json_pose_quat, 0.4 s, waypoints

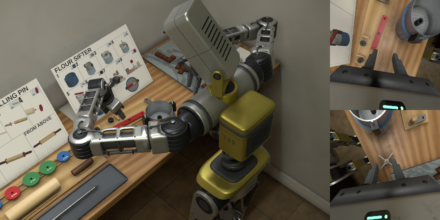R 325 -156 147, 5 27 -96, 98 -19 0, 38. L 451 151 136, 0 -34 -94, -100 0 0, 42. Base. Camera -673 900 1475, 53 -47 -71, -71 -71 -6
{"right": {"position": [0.325, -0.156, 0.147], "rotation": [0.087, -0.765, -0.630, -0.106], "gripper": 0.038}, "left": {"position": [0.451, 0.151, 0.136], "rotation": [0.123, 0.696, -0.696, 0.124], "gripper": 0.042}, "base": [0.000, 0.000, 0.000]}

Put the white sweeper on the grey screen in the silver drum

{"right": {"position": [0.324, -0.162, 0.138], "rotation": [0.088, -0.765, -0.630, -0.105]}, "left": {"position": [0.451, 0.151, 0.137], "rotation": [0.122, 0.699, -0.693, 0.124]}}
